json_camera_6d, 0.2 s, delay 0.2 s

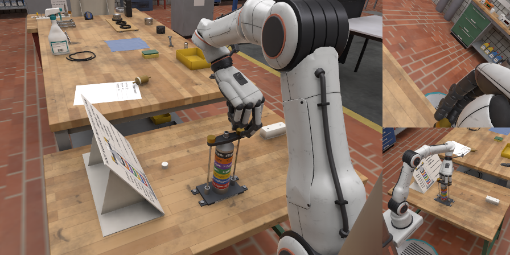R 156 0 878, -3 84 55, 71 40 -57, 14, tips 19 48 176, 34 80 178, 8 86 177, -14 57 88, -30 56 80. Base. Camera 725, 3 -84 -55
{"arm": {"position": [0.156, 0.000, 0.878], "rotation": [0.699, -0.378, 0.607, 0.715, 0.399, -0.574], "gripper": 0.014, "thumb": [0.019, 0.048, 0.176], "index": [0.034, 0.080, 0.178], "middle": [0.008, 0.086, 0.177], "ring": [-0.014, 0.057, 0.088], "little": [-0.030, 0.056, 0.080]}, "base": [0.000, 0.000, 0.000]}

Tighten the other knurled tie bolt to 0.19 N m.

{"arm": {"position": [0.157, 0.001, 0.876], "rotation": [0.845, -0.270, 0.461, 0.534, 0.472, -0.702], "gripper": 0.000, "thumb": [0.024, 0.073, 0.167], "index": [0.031, 0.067, 0.173], "middle": [0.008, 0.072, 0.171], "ring": [-0.014, 0.058, 0.083], "little": [-0.029, 0.057, 0.075]}, "base": [0.000, 0.000, 0.000]}
